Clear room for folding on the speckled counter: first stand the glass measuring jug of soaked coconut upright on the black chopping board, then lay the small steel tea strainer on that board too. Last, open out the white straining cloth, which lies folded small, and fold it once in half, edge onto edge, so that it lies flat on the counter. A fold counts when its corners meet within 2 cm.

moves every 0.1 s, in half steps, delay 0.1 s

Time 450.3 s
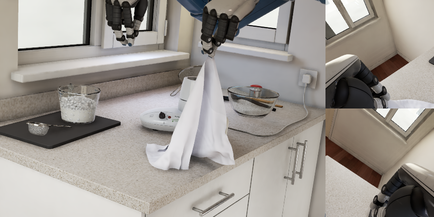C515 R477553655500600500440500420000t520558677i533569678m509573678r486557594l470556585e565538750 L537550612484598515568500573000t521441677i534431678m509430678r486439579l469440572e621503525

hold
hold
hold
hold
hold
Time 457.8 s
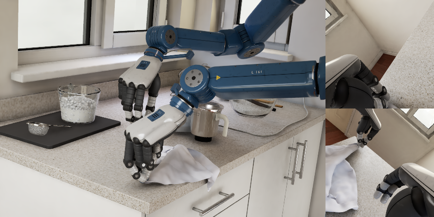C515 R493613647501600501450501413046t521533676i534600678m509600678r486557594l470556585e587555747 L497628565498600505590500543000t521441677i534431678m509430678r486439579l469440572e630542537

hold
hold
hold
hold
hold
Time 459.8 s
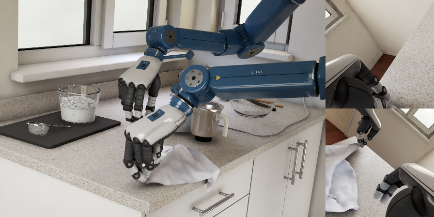C515 R493613647501600501450501413046t521533676i534600678m509600678r486557594l470556585e587555747 L497628565498600505590500543000t521441677i534431678m509430678r486439579l469440572e630542537

hold
hold
hold
hold
hold
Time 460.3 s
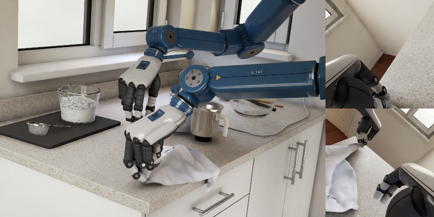C515 R493613647501600501450501413046t521533676i534600678m509600678r486557594l470556585e587555747 L497628565498600505590500543000t521441677i534431678m509430678r486439579l469440572e630542537

hold
hold
hold
hold
hold
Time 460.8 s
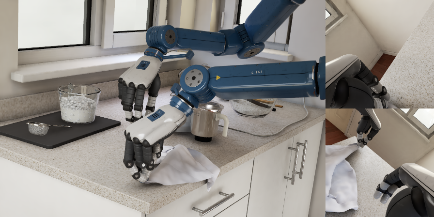C515 R493613647501600501450501413046t521533676i534600678m509600678r486557594l470556585e587555747 L497628565498600505590500543000t521441677i534431678m509430678r486439579l469440572e630542537

hold
hold
hold
hold
hold
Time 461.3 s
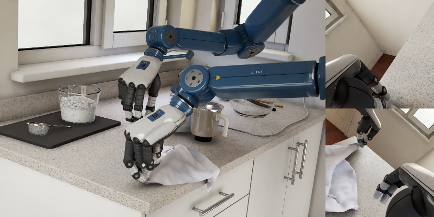C515 R493613647501600501450501413046t521533676i534600678m509600678r486557594l470556585e587555747 L497628565498600505590500543000t521441677i534431678m509430678r486439579l469440572e630542537

hold
hold
hold
hold
hold
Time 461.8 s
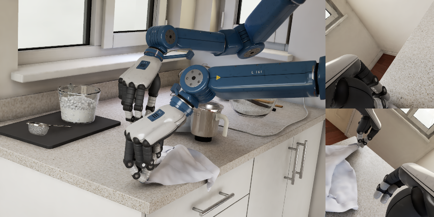C515 R493613647501600501450501413046t521533676i534600678m509600678r486557594l470556585e587555747 L497628565498600505590500543000t521441677i534431678m509430678r486439579l469440572e630542537

hold
hold
hold
hold
hold
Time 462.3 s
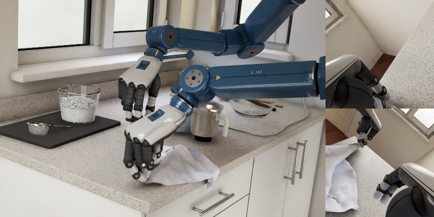C515 R493613647501600501450501413046t521533676i534600678m509600678r486557594l470556585e587555747 L497628565498600505590500543000t521441677i534431678m509430678r486439579l469440572e630542537

hold
hold
hold
hold
hold
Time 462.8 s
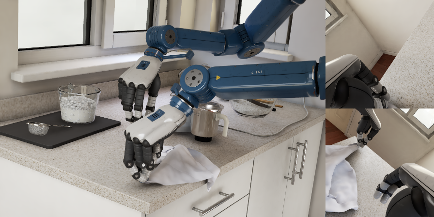C515 R493613647501600501450501413046t521533676i534600678m509600678r486557594l470556585e587555747 L497628565498600505590500543000t521441677i534431678m509430678r486439579l469440572e630542537

hold
hold
hold
hold
hold
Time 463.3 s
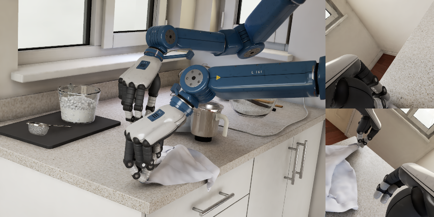C515 R493613647501600501450501413046t521533676i534600678m509600678r486557594l470556585e587555747 L497628565498600505590500543000t521441677i534431678m509430678r486439579l469440572e630542537

hold
R511504485500488500500
R519512470500474500500
R523516461500466500500
R525516459500466500500
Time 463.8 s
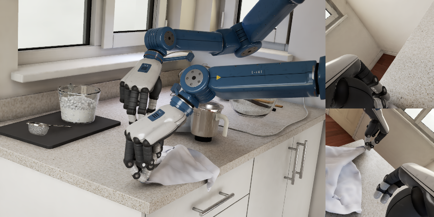C515 R495615643501600501461502408046t521533676i534600678m509600678r486557594l470556585e584554747 L497628565498600505590500543000t521441677i534431678m509430678r486439579l469440572e630542537

R527518458500466500500
R529518460498464500500
R527516460498464500500
R525518461498466500500
R522526465498472499500
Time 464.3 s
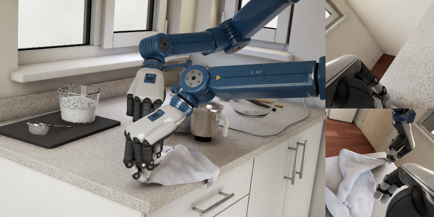C515 R501620632500600502494502400046t521533676i534600678m509600678r486557594l470556585e572551744 L497628565498600505590500543000t521441677i534431678m509430678r486439579l469440572e630542537

R518534473498478499500
R511538487500488500500
R505536497
R502528501498500500500
R504518501
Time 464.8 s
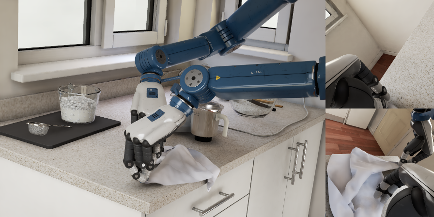C515 R504631627500600502507502400046t521533676i534600678m509600678r486557594l470556585e566552739 L497628565498600505590500543000t521441677i534431678m509430678r486439579l469440572e630542537

R504508501
hold
hold
hold
hold
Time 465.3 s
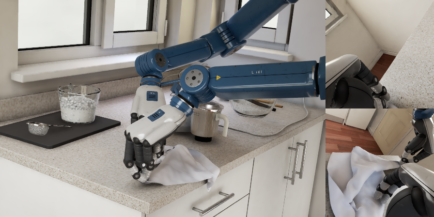C515 R504632627500600501507501400046t521533676i534600678m509600678r486557594l470556585e567554739 L497628565498600505590500543000t521441677i534431678m509430678r486439579l469440572e630542537

Rt500503500i500497500m500497500
R503500503t500506500i500495500m500495500
Ri500495500m500495500
R503500505t500504500i500495500m500495500
R501500506t500503500i500495500m500495500
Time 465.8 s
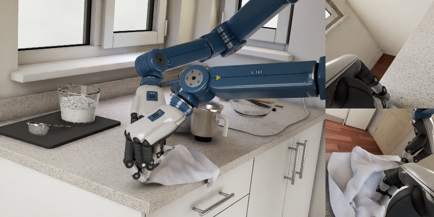C515 R504632627500600501507501400036t521538676i534595678m509596678r486557594l470556585e567554739 L497628565498600505590500543000t521441677i534431678m509430678r486439579l469440572e630542537

Rt500503500i500495500m500495500
R503500503t500504500i500495500m500495500
R503500503t500504500i500495500m500495500
R503500503t500504500i500495500m500495500
Rt500504500i500495500m500495500
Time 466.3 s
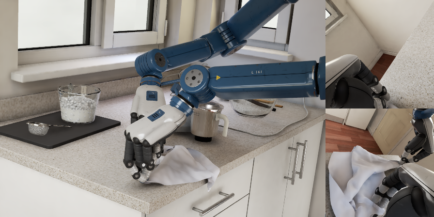C515 R504632628500600501507501400021t521544677i534587678m509587678r486557594l470556585e568554739 L497628565498600505590500543000t521441677i534431678m509430678r486439579l469440572e630542537

Rt500504500i500495500m500495500
Rt500504500i500495500m500495500
Rt500504500i500495500m500495500
Rt500504500i500494500m500495500
Rt500504500i499494500m500495500
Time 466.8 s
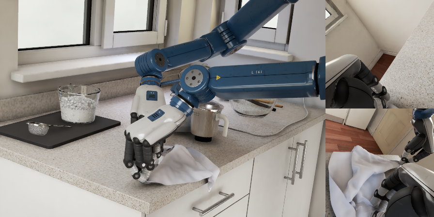C515 R504632628500600501507501400008t522550677i534579678m509578678r486557594l470556585e568553739 L497628565498600505590500543000t521441677i534431678m509430678r486439579l469440572e630542537

Rt500505500i499493500m500495500
Rt499505500i499493499m500494500
R503502503t499505500i500493499m500495500
Rt500505500
Rt500505500
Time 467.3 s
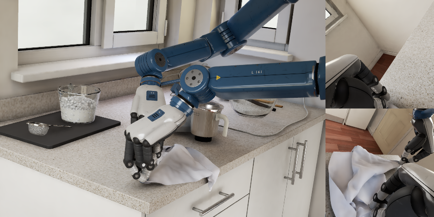C515 R504632628500600501507501400000t521556677i534571678m509571679r486557594l470556585e568553739 L497628565498600505590500543000t521441677i534431678m509430678r486439579l469440572e630542537

Rt500506499
Rt500504499i499499500m500498499
Rt500508497i499497499m500496498r500500498l500500499
Rt501511496i498495498m499494497r500500496l500500496
Rr500500496l501500496
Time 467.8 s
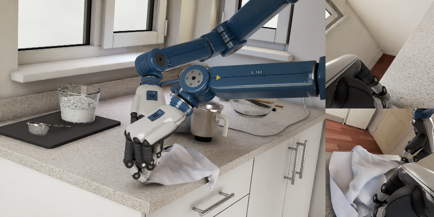C515 R504632628500600501507501400000t521558677i534569678m509571679r486557592l470556584e567553740 L497628565498600505590500543000t521441677i534431678m509430678r486439579l469440572e630542537

Rr500500496l501501496
Rr500500496l501501496
Ri499496499r500501496
Rr500501496l500501497
Rr499501496l500501497
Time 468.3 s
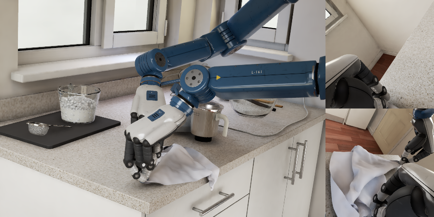C515 R504632628500600501507501400000t521559677i534569678m509571679r486558586l470557577e567553740 L497628565498600505590500543000t521441677i534431678m509430678r486439579l469440572e630542537

Rr499501496l500501497
Rl500501497
Rr500502498l500501498
Rr500502498
Rl500501499
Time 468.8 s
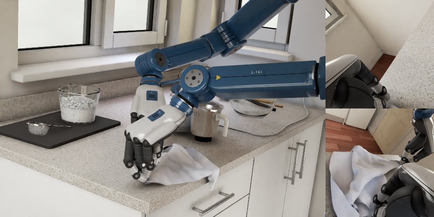C515 R504632628500600501507501400000t521558677i534569678m509571679r486559581l469559573e567553739 L497628565498600505590500543000t521441677i534431678m509430678r486439579l469440572e630542537

Rr499502499
R501500504
R493492512500506500500 L503496503500504500500
R483484523500510500500 L506496507500506500500e498506509
R475476531498514500500 L506494509500508500500e502512510
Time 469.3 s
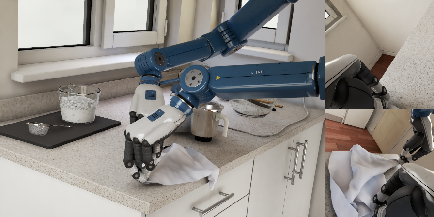C515 R502631630500600501504501400000t520559676i534569678m508569678r485561580l469560572e568553740 L497628566498600505591500541000t521441677i534431678m509430678r486439579l469440572e630542537

R470474536498516500500 L507494511500508500500e501512512
R466476537500516500500m500496498 L504494509500506500500
R464480538500516500500 L504496509500504500500
R465482540500516500500t501510497 L502496508500504502500
R465482540500516500500t500501500i500503500m500504500r500499503l501498503 L502496508500506502500
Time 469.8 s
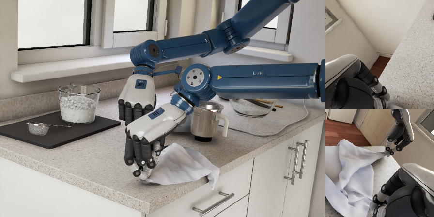C515 R493626639500600499490499401000t521559677i534570678m509570678r485561580l469560572e571551743 L497627568498600505593500536000t521441677i534431678m509430678r486439579l469440572e631544537

R465482540502516501500r500497507l501497507 L504496507
R465480540502516501500r500497509l501497508 L504496509500504500500
R467474539502516501500t500504499i499498499m500499499r500498507l501499506 L505496511500506500500
R470470536500518500500t500505499m500498499r500500502l501500502 L503496514500506500500
R473462532500518500500r500500499l501500499 L505496513500506500500
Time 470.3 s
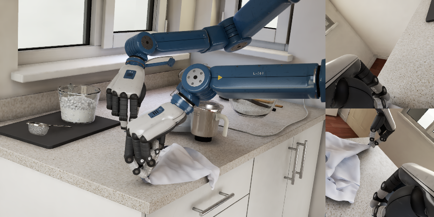C515 R483621650500600500475500403000t522561676i534573678m509573678r486558590l469556581e573550746 L497627570498600505595500531000t521441677i534431678m509430678r486439579l469440572e631544537

R476458529502518501500t500502499i499498499 L508496515
R481454523502516501500t500501499m500499499r500500501l501500500 L508494515500504500500
R486454518500514502500r500500502l500500502 L508496516500504500500
R489462513500512502500t500506498i499496499m500497499r500501500l500500501 L507496513500504500500
R494474510502508500500t501508498m500496499r500501496l500501497 L506498509
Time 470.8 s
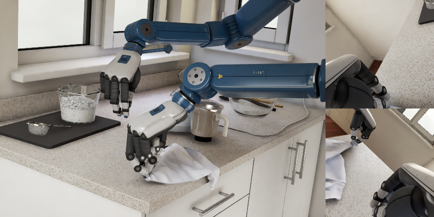C515 R477610656500600499460499408000t522561676i534573678m509573678r486558590l470556581e575547748 L499627574499600505596500527000t521441677i534431678m509430678r486439579l469440572e632544537

R499486504t500507498l501501497
Rt500503499i499497499m500498499r500501496l501501497
R504498499t500502499i499498499m500499499r500500499l501500500
Rr500499502l500499502 L504496501
Rt500504499i499497499m500498499r500499503
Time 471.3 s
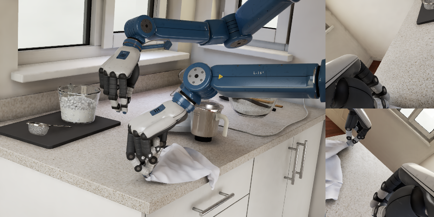C515 R476608657500600500458500409000t522560676i534573678m509573678r486559586l470557578e575546749 L499627575499600505596500527000t521441677i534431678m509430678r486439579l469440572e632544537

Rt500506498r500500501l501500500
Rr500501498l501501498
Rt500504499
Rt500504499
hold
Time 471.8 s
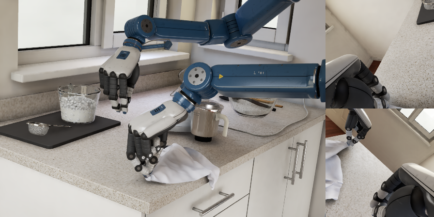C515 R476608657500600500458500409000t522561676i534573678m509573678r486559586l470557578e575546749 L499627575499600505596500527000t521441677i534431678m509430678r486439579l469440572e632544537

Rt500504499i499498499r500500501l500500501
Rl500499501
Rr500499502l500499502
Rt500503499i500497499
Rm500498499r500500502
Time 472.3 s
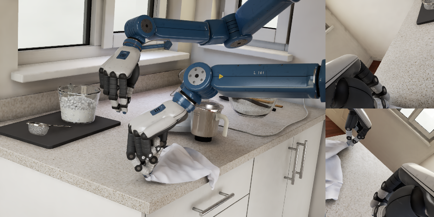C515 R476608657500600500458500409000t522561677i533574678m509573678r486558588l469556579e575546749 L499627575499600505596500527000t521441677i534431678m509430678r486439579l469440572e632544537

Rl501500501
hold
hold
hold
hold
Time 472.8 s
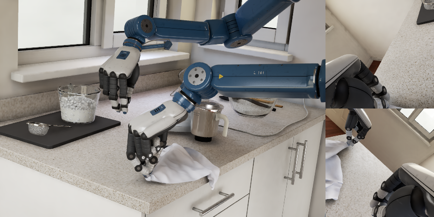C515 R476608657500600500458500409000t522561677i534574678m509573678r486558589l470556581e575546749 L499627575499600505596500527000t521441677i534431678m509430678r486439579l469440572e632544537

hold
Rr500500499
hold
hold
hold
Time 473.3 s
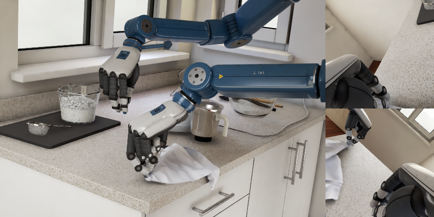C515 R476608657500600500458500409000t522561677i534574678m509573678r486558589l470556581e575546749 L499627575499600505596500527000t521441677i534431678m509430678r486439579l469440572e632544537

hold
hold
hold
hold
hold
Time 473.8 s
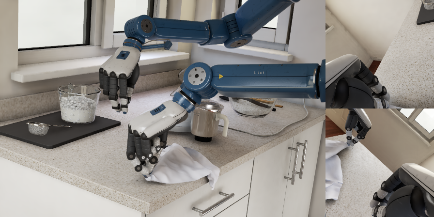C515 R476608657500600500458500409000t522561677i534574678m509573678r486558588l470556581e575546749 L499627575499600505596500527000t521441677i534431678m509430678r486439579l469440572e632544537

hold
hold
hold
hold
hold
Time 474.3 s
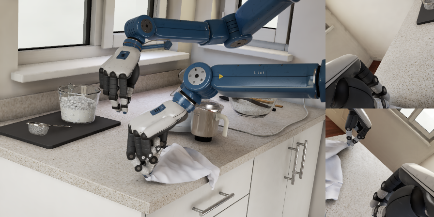C515 R476608657500600500458500409000t522561677i534574678m509573678r486558588l470556581e575546749 L499627575499600505596500527000t521441677i534431678m509430678r486439579l469440572e632544537

hold
hold
hold
hold
hold
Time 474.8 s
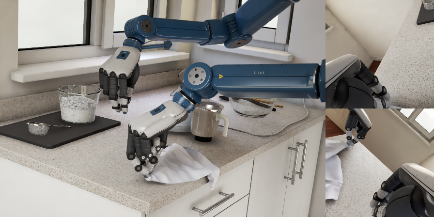C515 R476608657500600500458500409000t522561677i534574678m509573678r486558588l470556581e575546749 L499627575499600505596500527000t521441677i534431678m509430678r486439579l469440572e632544537

hold
hold
hold
hold
hold
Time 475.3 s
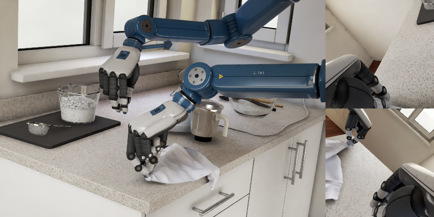C515 R476608657500600500458500409000t522561677i534574678m509573678r486558588l470556581e575546749 L499627575499600505596500527000t521441677i534431678m509430678r486439579l469440572e632544537

hold
hold
hold
hold
hold
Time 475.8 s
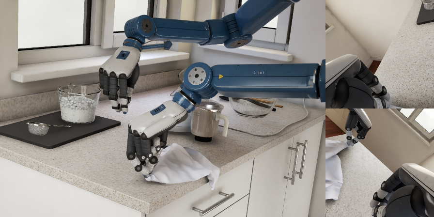C515 R476608657500600500458500409000t522561677i534574678m509573678r486558588l470556581e575546749 L499627575499600505596500527000t521441677i534431678m509430678r486439579l469440572e632544537

hold
hold
R520506482500490500500
R538514463500480500500t500496500i500504500m500505500r500500501
R553524447500472502500t500481501i500516501m501520501r499500503l500500502
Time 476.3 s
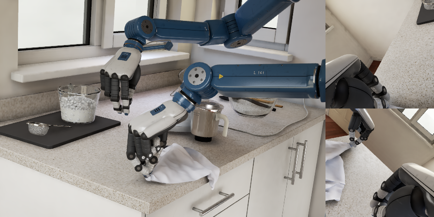C515 R478609655501600500463501407000t522561677i534574678m509573678r486558588l470556581e575547749 L499627575499600505596500527000t521441677i534431678m509430678r486439579l469440572e632544537

R561530439500466500500t499471500i501521500m501525500r500498504
R566532434500464500500t500475500i499520500m499522500r500500503l500500503
R565530432500462500500i499516499m499512499r500500503
R565530432500462498500t500495500i499509500l500499502
R562532437500464498500m500502500
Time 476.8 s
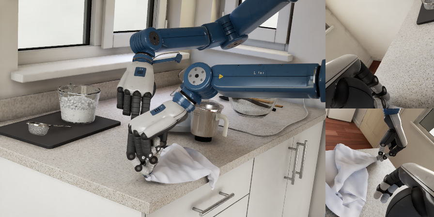C515 R494618638499600502494502400050t522530677i533601678m509603678r486557594l470556584e569547746 L499627575499600505596500527000t521441677i534431678m509430678r486439579l469440572e632544537

R549534450498474499500
R535538466498482499500l501500500
R519540485
R507538496
R502530501 L502496501
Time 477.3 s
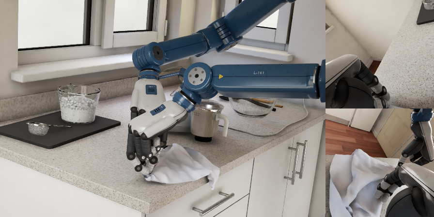C515 R503629628500600502513502401053t521529677i533604678m509604678r486557594l470555585e563550740 L499627575499600505596500527000t521441677i534431678m509430678r486439579l469440572e632544537

R502520500498500500500
R502508500
hold
hold
hold
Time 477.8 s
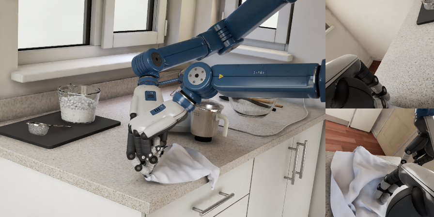C515 R503632628500600501513501401053t521529677i533602678m509604678r486557594l470555585e564552739 L499627575499600505596500527000t521441677i534431678m509430678r486439579l469440572e632544537

R501502506t500503500i500498500m500498500
R501502510t500506500i500495500m500495500
R502502514
R502502514t500505500i500495500m500495500
R501502512t500504500i500495500m500495500
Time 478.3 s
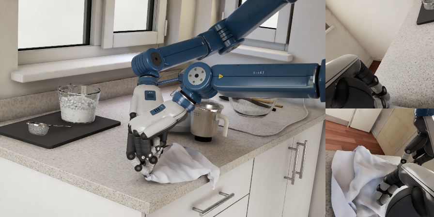C515 R503632629500600501513501401042t522535677i533598678m509599678r486557594l470555585e565552739 L499627575499600505596500527000t521441677i534431678m509430678r486439579l469440572e632544537

R501502512t500504500i500495500m500495500
R502502514t499504500i500495500m500495500
R502502514t499504500i500495500m500495500
R501502512t500504500i500495500m500495500
R501502512t500503500i500495500m500495500
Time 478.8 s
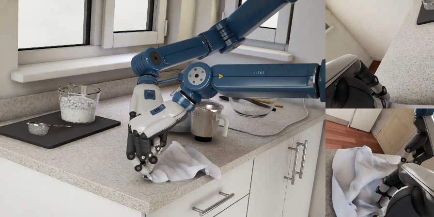C515 R502632632500600501512501401027t521543677i534591678m509590678r486557594l470555585e566551741 L499627575499600505596500527000t521441677i534431678m509430678r486439579l469440572e632544537

R502502514t500503500i500495500m500495500
R503502512t500503500i500495500m500495500
R504502507t500504500i500495500m500495500
R503502505t500504500i500494500m500495500
Rt500504500i500494500m500495500
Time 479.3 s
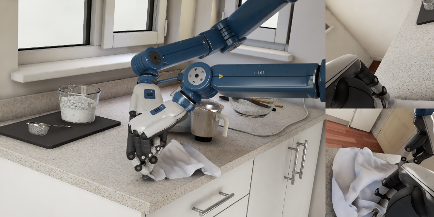C515 R502632634500600501512501401013t522548677i534584678m509582678r486557594l470555585e567551742 L499627575499600505596500527000t521441677i534431678m509430678r486439579l469440572e632544537

Rt500504500i500494500m500495500
Rt500504500i500493500m500495500
Rt500504500i500493499m500495500
Rt500504500i500492499m500495500
Rt499505500i499493499m500494500
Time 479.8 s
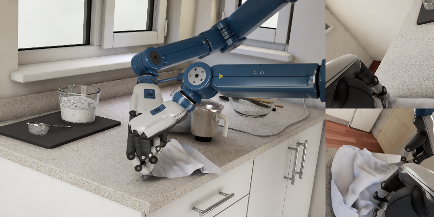C515 R502632634500600501512501401000t522555677i534575679m509574678r486557594l470555585e567551742 L499627575499600505596500527000t521441677i534431678m509430678r486439579l469440572e632544537

Rt499505500
Rt500502499i499497499m500498499
Rt500507498i499495498m499495498r500500499l500500499
Rt501511497i498493498m499493497r500500496l500500496
Rt501512497l501501496
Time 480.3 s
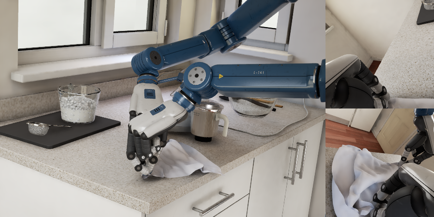C515 R502632634500600501513501401000t521555677i534571678m509572679r486557594l470555584e567551742 L499627575499600505596500527000t521441677i534431678m509430678r486439579l469440572e632544537

Rr500500496l501501496
Rt501512496r500500496l501501496
Rr500500496
Rr500501496l500501497
Rr500501496l500501497
